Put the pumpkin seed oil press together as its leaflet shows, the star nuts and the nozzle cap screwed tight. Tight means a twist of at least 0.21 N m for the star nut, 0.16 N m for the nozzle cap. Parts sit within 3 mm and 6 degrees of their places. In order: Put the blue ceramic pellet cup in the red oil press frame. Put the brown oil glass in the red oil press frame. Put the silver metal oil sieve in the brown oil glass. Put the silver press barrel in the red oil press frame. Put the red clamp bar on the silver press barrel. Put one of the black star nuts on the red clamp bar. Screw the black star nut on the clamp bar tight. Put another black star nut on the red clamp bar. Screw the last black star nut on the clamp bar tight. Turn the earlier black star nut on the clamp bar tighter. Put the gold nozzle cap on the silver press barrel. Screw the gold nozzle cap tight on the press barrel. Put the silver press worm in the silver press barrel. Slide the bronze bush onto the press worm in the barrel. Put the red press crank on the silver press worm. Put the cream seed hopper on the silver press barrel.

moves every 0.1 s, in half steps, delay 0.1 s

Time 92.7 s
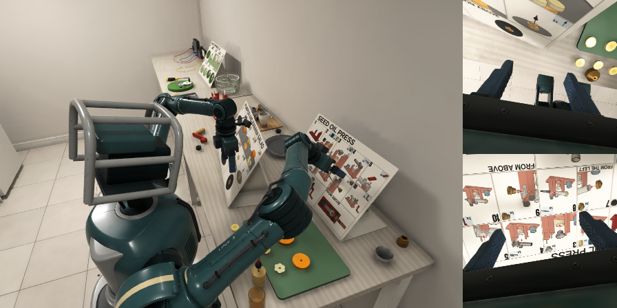C533 R577643444561568540446499584110e523599350 L491646456500600500532500405076e432605501

R485548484494500509500
R490532487
R492516493
R496504498498500501500
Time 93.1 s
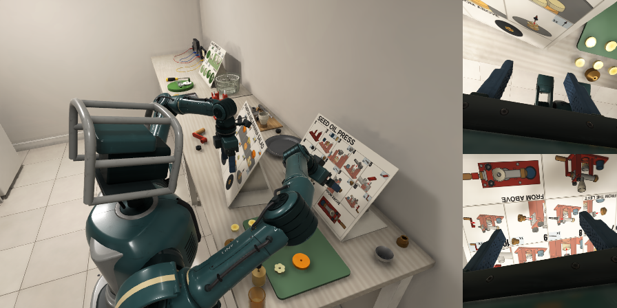C533 R574654440557574537445500584110e525601348 L491646456500600500532500405076e432605501

hold
hold
R506504481498502504497
R513508458498506507491e505492474
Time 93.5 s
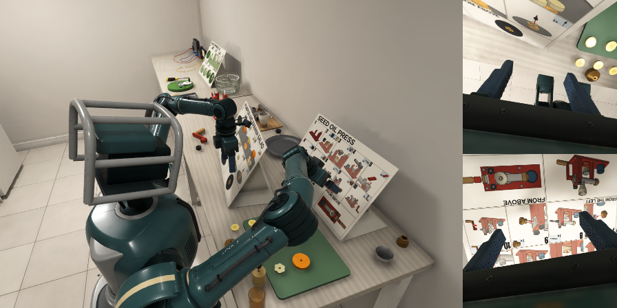C533 R573655440556574537445500584110e525601348 L491646456500600500532500405076e432605501

R518512434496508511500
R521514417492512513495
R525514409492512513500
R525514409492512513494
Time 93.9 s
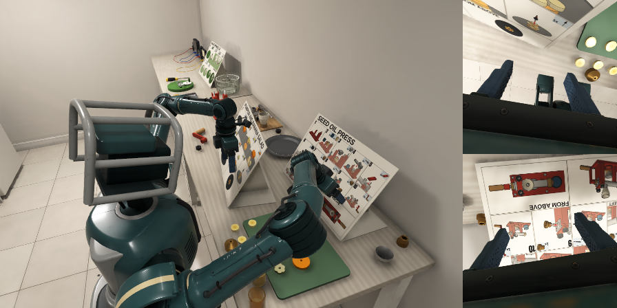C533 R576657429553579532450499586097e527599339 L491646456500600500532500405076e432606501

R529516411492512513500
R535516417492512513494
R542518419494512515500e509512461
R547518425494512515495
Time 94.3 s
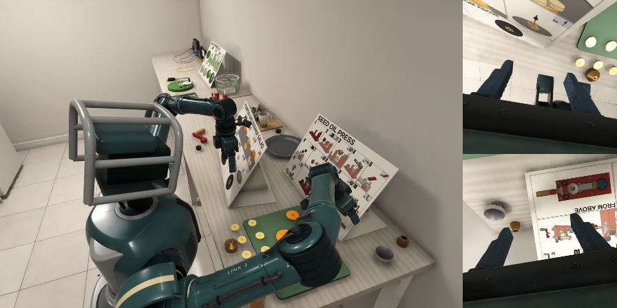C533 R582660409547585523458499591086e530601326 L491646456500600500532500405076e432606501

R551518432494510512500
R556522441496508511497
R559530451496506511500
R554536465496506508500
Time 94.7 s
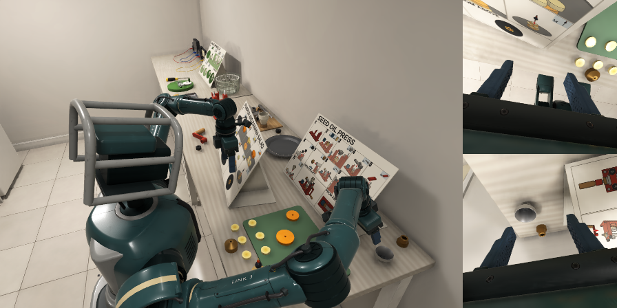C533 R593665393540590515466499594076e532606321 L491646456500600500532500405076e432606501

R545538484498504504500
R533534501
R518520504
hold
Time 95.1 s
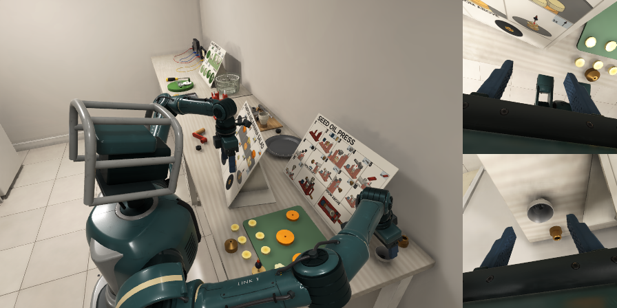C533 R605673387535593512469499595076e535614324 L491646456500600500532500405076e432606501

hold
hold
R504512502500500500503
R508526504500500500497
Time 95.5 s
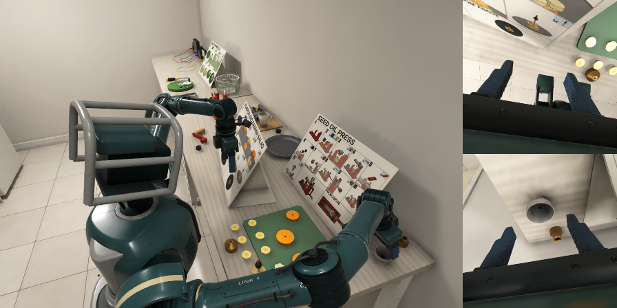C533 R605674387536593512469499595076e535614325 L491646456500600500532500405076e432606501

R510538507
R513548508500500500494
R516550508
R516550505
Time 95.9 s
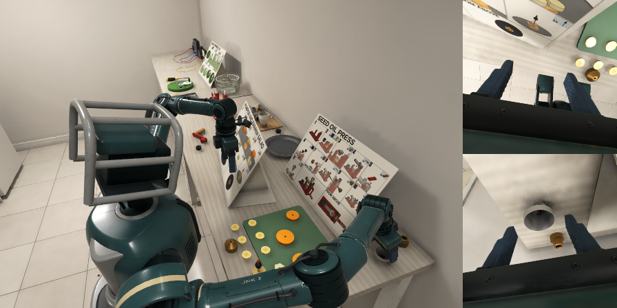C533 R608682388535593512469499595071e537620328 L491646456500600500532500405076e432606501

R514540505
R510526503
R506512501
R503504500500500500503
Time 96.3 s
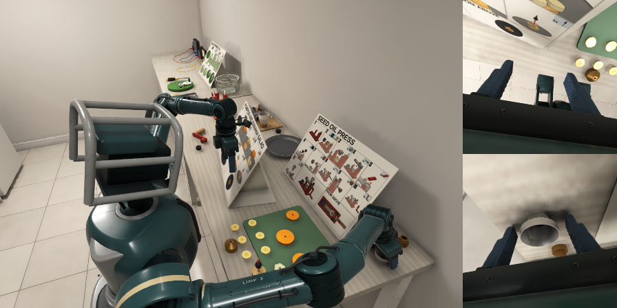C533 R611691389535593512469499595071e537626332 L491646456500600500532500405076e432606501

R500500500
R498500501500500500497
hold
hold
